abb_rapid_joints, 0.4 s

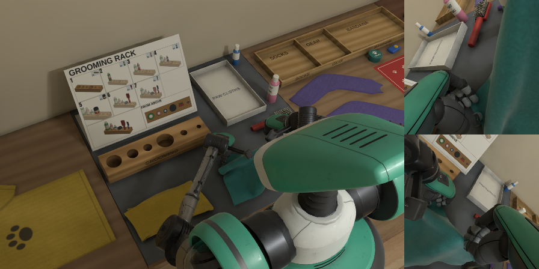R joints 18 71 -29 141 38 -79 60, 378 -227 161, -4 -2 -100, 100 -3 -4, 0, tips 15 42 123, 20 55 126, 2 53 124, -13 48 122, -28 49 109. L joints 42 2 -57 73 30 -57 1, 491 -132 17, 2 2 -100, -62 78 0, 17, tips 15 -31 125, 21 -63 125, 4 -63 125, -12 -64 122, -28 -66 110. Torso joints 313. Base. Camera -240 456 1272, 53 -35 -77, -53 -85 3
T_ROB_R: MoveAbsJ [18.4,71.4,-29.3,140.9,38.1,-78.7,59.9], vmax, fine, tool0;
T_ROB_R: g_MoveTo 0.0;
T_ROB_R: Set_thumb [15.1,42.0,123.0];
T_ROB_R: Set_index [20.5,55.3,125.7];
T_ROB_R: Set_middle [2.2,52.6,124.5];
T_ROB_R: Set_ring [-13.0,48.3,121.8];
T_ROB_R: Set_little [-27.9,49.5,109.2];
T_ROB_L: MoveAbsJ [41.8,2.2,-57.5,72.9,30.1,-56.9,1.5], vmax, fine, tool0;
T_ROB_L: g_MoveTo 17.3;
T_ROB_L: Set_thumb [15.2,-30.7,124.5];
T_ROB_L: Set_index [21.0,-62.5,125.1];
T_ROB_L: Set_middle [3.9,-63.4,125.1];
T_ROB_L: Set_ring [-12.5,-63.6,121.9];
T_ROB_L: Set_little [-27.7,-66.0,109.5];
Set_torso [313.1];
Set_base [0.0,0.0,0.0];

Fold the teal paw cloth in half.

T_ROB_R: MoveAbsJ [18.0,69.9,-30.6,139.1,35.6,-77.6,59.4], vmax, fine, tool0;
T_ROB_R: Set_thumb [21.0,80.7,98.9];
T_ROB_R: Set_index [19.4,29.7,112.9];
T_ROB_R: Set_middle [4.6,41.3,118.4];
T_ROB_R: Set_ring [-13.0,48.8,121.8];
T_ROB_R: Set_little [-27.8,49.9,109.3];
T_ROB_L: MoveAbsJ [41.4,1.7,-57.0,72.4,26.7,-57.3,5.6], vmax, fine, tool0;
T_ROB_L: g_MoveTo 19.7;
T_ROB_L: Set_thumb [14.3,-30.4,124.6];
T_ROB_L: Set_index [21.1,-65.3,125.8];
T_ROB_L: Set_middle [3.8,-63.8,125.5];
T_ROB_L: Set_ring [-12.5,-64.0,121.5];
T_ROB_L: Set_little [-27.6,-65.9,109.5];
